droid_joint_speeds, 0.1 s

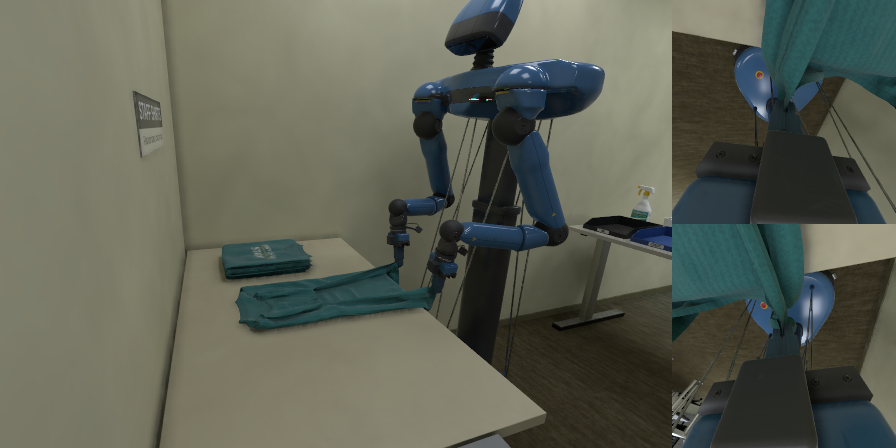R joints -20 -34 130 11 -92 21, 218 -122 45, 0 20 -98, 0 -98 -20, 4. L joints -18 -35 130 11 -92 18, 217 128 46, 0 -20 -98, 0 -98 20, 3. Torso joints 706. Base. Camera 926 1026 571, -34 -90 -27, -94 34 3

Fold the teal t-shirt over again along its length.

[-0.20, 0.03, -0.03, 0.15, 0.10, 0.20, 0.95, -0.16, 0.00, -0.03, 0.19, 0.15, 0.15, 0.94, 0.000, 0.000, 0.000, 0.00]
